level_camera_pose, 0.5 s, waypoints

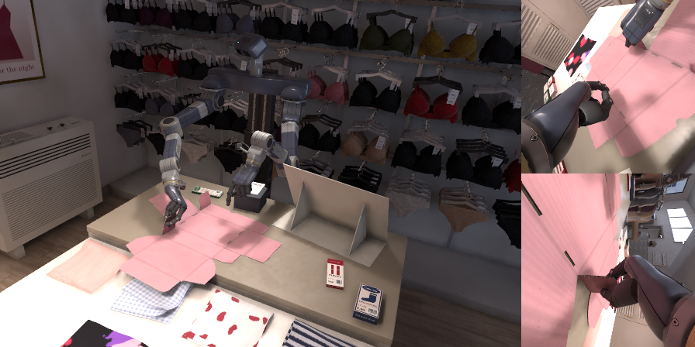R -296 771 1188, -36 71 -61, 86 0 -51, 0, tips 15 38 124, 24 50 125, 9 51 125, -10 41 57, -22 41 52. L -24 684 1259, 10 100 1, 63 -7 77, 0, tips 33 -78 94, 29 -109 121, 6 -40 64, -10 -37 59, -22 -38 55. Base. Camera 820, 3 41 91, 100 -7 0
R426693547464571439586500449000t500500500i500500500m500500500r500500500l500500500 L494671565510600501563493577000t500500500i500500500m500500500r500500500l500500500 B500500500

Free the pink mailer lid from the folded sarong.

R422692552466571438588500452000t504527488i495486493m497489494r499502499 Lt500499500
